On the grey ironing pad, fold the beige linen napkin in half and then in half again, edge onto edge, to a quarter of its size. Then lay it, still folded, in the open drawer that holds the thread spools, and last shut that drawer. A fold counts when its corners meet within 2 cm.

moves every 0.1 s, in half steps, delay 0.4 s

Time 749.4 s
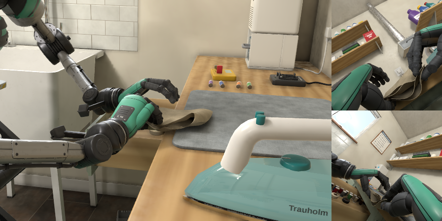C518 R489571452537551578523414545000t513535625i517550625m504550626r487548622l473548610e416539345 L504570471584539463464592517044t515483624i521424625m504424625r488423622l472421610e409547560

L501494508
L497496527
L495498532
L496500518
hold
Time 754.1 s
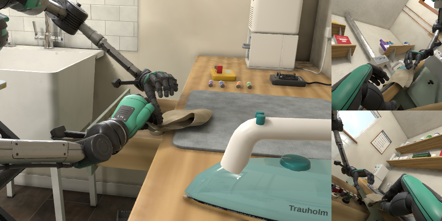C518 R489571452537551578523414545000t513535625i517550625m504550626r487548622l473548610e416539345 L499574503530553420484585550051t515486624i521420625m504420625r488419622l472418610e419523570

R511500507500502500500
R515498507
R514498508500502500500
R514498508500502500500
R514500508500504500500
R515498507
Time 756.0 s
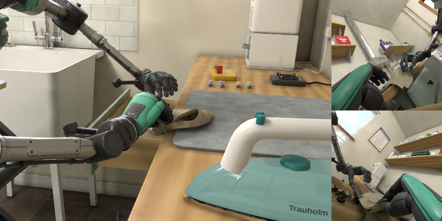C518 R495570455540551577524414544000t513535625i517550625m504550626r487548622l473548610e419541349 L499574503530553420484585550051t515486624i521420625m504420625r488419622l472418610e419523570

R486496490 L469490458497462499500
R488494492 L474492454497460497500
R488492492500498500500 L477494451497460497500
R493488494498498501500 L484498446497462499500
R496488495 L491500441499464498500e497566480
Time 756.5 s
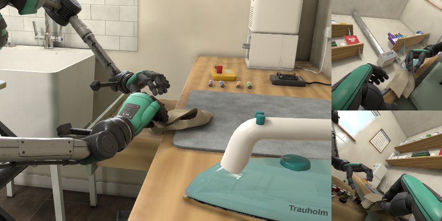C518 R492570453538551577524414545000t513535625i517550625m504550626r487548622l473548610e417540346 L493572494552551431472586542060t515491624i521416625m504415625r488416622l472413609e412516575

R499486498496500501500 L496502439499466496500e497582469
R499484498 L497500441499468496500
R499484498496500501500 L496500450499472498500
R499488498 L496500461500476500500
L499500479
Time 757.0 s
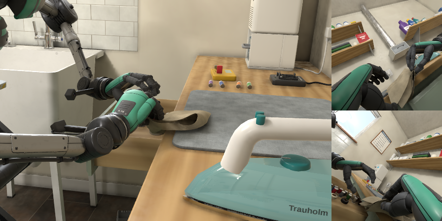C518 R490568451537551577523414546000t513535625i517550625m504550626r487548622l473548610e416537343 L489571482571548448462588530061t515491624i521416625m504415625r488415622l472413609e409524573

hold
L500500500
hold
hold
hold
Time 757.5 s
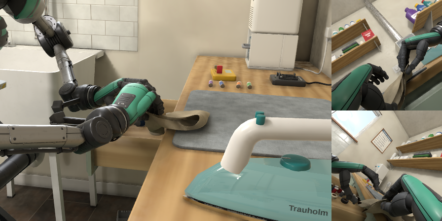C518 R490565450537554576524416548000t513535625i517550625m504550626r487548622l473548610e416535342 L488571469582546466458589518061t515491624i521416625m504415625r488415622l472413609e407542564

Lt500502500i500498500m500498500r500497500l500498500
Lt500508500i500492500m500493500r500492500l501496500
Lt500513500i500487500m500487500r500487500l501492498
Lt500511500i500489500r500489500l500493497
Ll499494497
hold
L500500500500498500500
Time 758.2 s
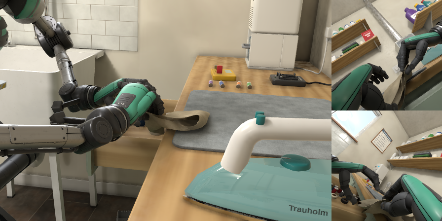C518 R490565450537554576524416548000t513535625i517550625m504550626r487548622l473548610e416535342 L489571469582546466458589518063t515492624i521414626m504414625r488414622l472411609e407542564

L503510490500492500500
L507518480501488502500
L520520473501488502500
L533514475501490502500
L542508482
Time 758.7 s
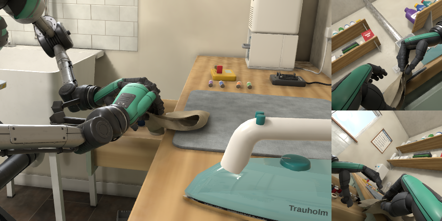C518 R490565450537554576524416548000t513535625i517550625m504550626r487548622l473548610e416535342 L489571469582546467458589518088t515505624i521401626m504402625r488401622l473405607e407542564

L546504487
L547500489
L547500489
L541500491
L533500492
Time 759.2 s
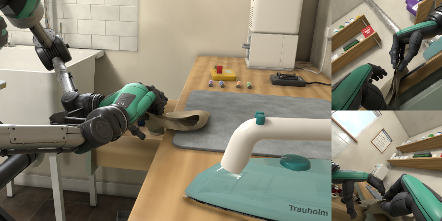C518 R490565450537554576524416548000t513535625i517550625m504550626r487548622l473548610e416535342 L495575464584547474456588515088t515505624i521401626m504402625r488401622l473405607e408552555

L519494495
L508486499
R500498500 L501480502
L500480500e507490508
L500482500
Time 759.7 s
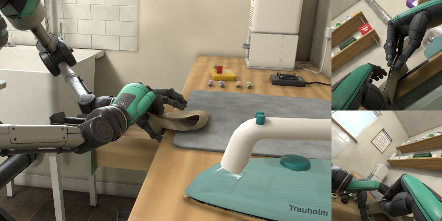C518 R490565450537554576524416548000t513535625i517550625m504550626r487548622l473548610e416535342 L506575462584547474456588515088t515505624i521401626m504402625r488401622l473405607e413555550

R500500500 L501482502
L500482504
L500482506499502498500
L499486509500504496500
L498486511500504494500
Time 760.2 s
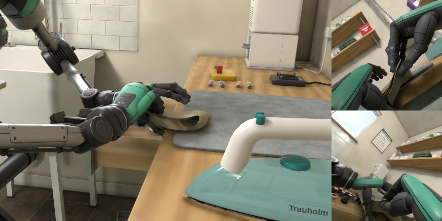C518 R490564450537554576524416548000t513535625i517550625m504550626r487548622l473548610e416535342 L508572462584547474456588515088t515505624i521401626m504402625r488401622l473405607e415554551

L497488514497504493500
L497490514498506494500
L499494515498506494500
L500494517499506496500
L498496518499506496500
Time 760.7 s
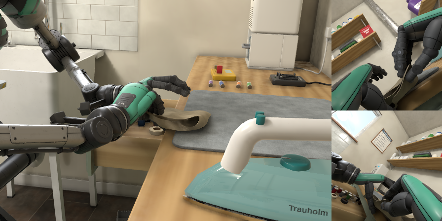C518 R490565450537554576524416548000t513535625i517550625m504550626r487548622l473548610e416535342 L507567463585545472458589516088t515505624i521401626m504402625r488401622l473405607e415552553

L498496518499506496500
L500498511
L501498504499502498500
L500498500
hold
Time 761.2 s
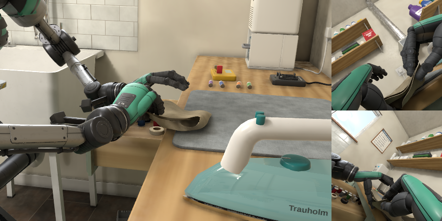C518 R490565450537554576524416548000t513535625i517550625m504550626r487548622l473548610e416535342 L507565467585541468462591516088t515505624i521401626m504402625r488401622l473405607e414547558

hold
R498508501
R498516501
R498522501
R500522500
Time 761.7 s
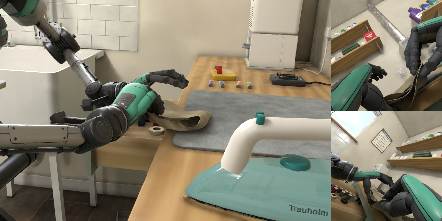C518 R490565450537554576524416548000t513535625i517550625m504550626r487548622l473548610e416535342 L507565469585539465464592516088t515505624i521401626m504402625r488401622l473405607e414546559

R500520500
R498518501
R498512501
hold
hold
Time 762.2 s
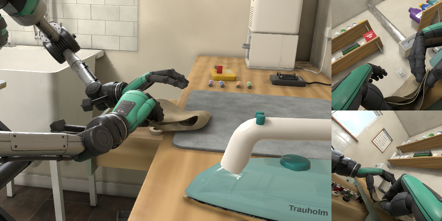C518 R490569451537554576524416548000t513535625i517550625m504550626r487548622l473549610e416537343 L507565469585539465464592516088t515505624i521401626m504402625r488401622l473405607e414546559

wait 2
R501498502
R501496504t503519493i503491497m500496497r500503500l499504500
R503494503t502504497i503503500m500508499r499511501l498514501
R503494503t502491499i503517500m500517499r499523502l499521501
R501494502t501488499i501520500r501515499l500515500
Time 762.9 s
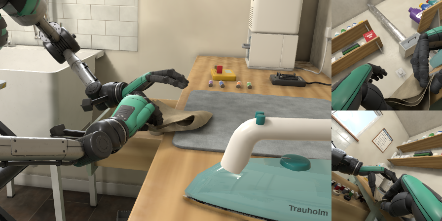C518 R489571451537554576524416548000t513535625i517550625m504550626r487548622l473549610e416538344 L507565469585539465464592516088t515505624i521401626m504402625r488401622l473405607e414546559

R501494504t500487501i501517499m500512500r501508498l501506499
R501494502t500494500i501507499r501504498l501505499
R501494504r500503500
R501494502
R501492504
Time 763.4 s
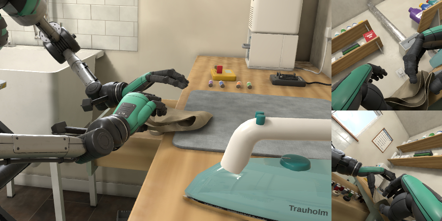C518 R490570451537554576524416548024t515527624i521566626m504566625r487567622l472568610e416538344 L507565469585539465464592516088t515505624i521401626m504402625r488401622l473405607e414546559

R501494502
R500496500
R494504483
R484510463
R474506443
